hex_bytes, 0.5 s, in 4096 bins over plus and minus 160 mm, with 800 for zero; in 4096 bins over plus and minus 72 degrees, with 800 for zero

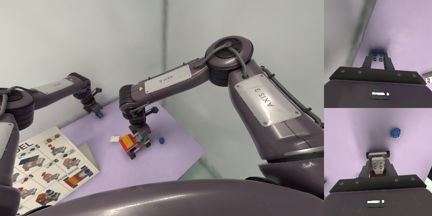R -100 570 262, 1 100 0, 64 0 -77, 43. L -411 646 434, 0 100 0, 87 0 -49, 31. Base. Camera 664, 0 80 60, 100 0 0

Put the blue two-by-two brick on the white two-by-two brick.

84A82F7118008008009CE8088326FE8047FC807D71800800800
